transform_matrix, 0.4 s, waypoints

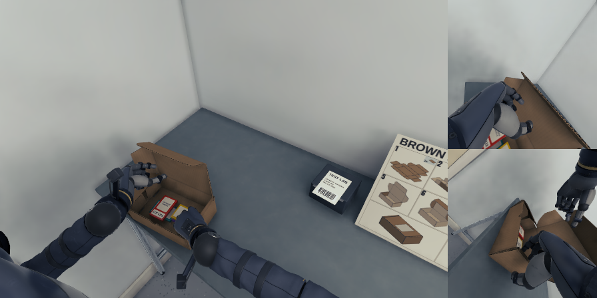R 428 59 914, 49 12 -86, 12 97 20, 30, tips 15 16 124, 15 78 126, 6 44 74, -10 40 66, -21 39 60. L 472 187 1065, 84 -32 -44, -36 -93 0, 24, tips 15 -20 124, 15 -74 125, 6 -43 74, -10 -40 66, -21 -39 60. Base. Camera 114 -277 1655, 61 39 -69, 47 -88 -9
right matrix: -0.862 0.125 0.491 0.428 0.206 0.972 0.115 0.059 -0.463 0.200 -0.864 0.914; gripper: 0.030; thumb: 0.015 0.016 0.124; index: 0.015 0.078 0.126; middle: 0.006 0.044 0.074; ring: -0.010 0.040 0.066; little: -0.021 0.039 0.060
left matrix: 0.414 -0.358 0.837 0.472 -0.158 -0.934 -0.321 0.187 0.896 0.001 -0.443 1.065; gripper: 0.024; thumb: 0.015 -0.020 0.124; index: 0.015 -0.074 0.125; middle: 0.006 -0.043 0.074; ring: -0.010 -0.040 0.066; little: -0.021 -0.039 0.060
base: 0.000 0.000 0.000

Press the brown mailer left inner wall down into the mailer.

right matrix: -0.862 0.125 0.491 0.429 0.207 0.971 0.116 0.059 -0.463 0.201 -0.863 0.906; gripper: 0.028; thumb: 0.015 0.018 0.124; index: 0.015 0.076 0.125
left matrix: 0.414 -0.358 0.837 0.472 -0.158 -0.934 -0.321 0.188 0.896 0.000 -0.443 1.065; thumb: 0.015 -0.020 0.125; middle: 0.006 -0.044 0.074
